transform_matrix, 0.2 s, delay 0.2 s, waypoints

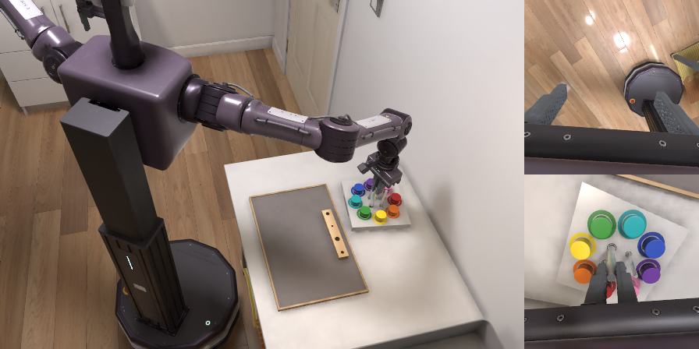R 313 -651 122, 0 0 -100, 59 81 0, 11. L 437 421 343, 0 0 -100, 0 -100 0, 110. Base. Camera -688 -643 1302, 59 23 -77, 38 -92 2
right matrix: -0.807 0.590 -0.003 0.313 0.590 0.807 -0.002 -0.651 0.001 -0.003 -1.000 0.122; gripper: 0.011
left matrix: 1.000 -0.001 -0.002 0.437 -0.001 -1.000 0.000 0.421 -0.002 0.000 -1.000 0.343; gripper: 0.110
base: 0.000 0.000 0.000

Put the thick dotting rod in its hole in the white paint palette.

right matrix: -0.807 0.591 -0.002 0.313 0.591 0.807 -0.003 -0.651 -0.001 -0.004 -1.000 0.109; gripper: 0.000
left matrix: 1.000 0.000 -0.001 0.437 0.000 -1.000 -0.001 0.421 -0.001 0.001 -1.000 0.342
base: 0.000 0.000 0.001
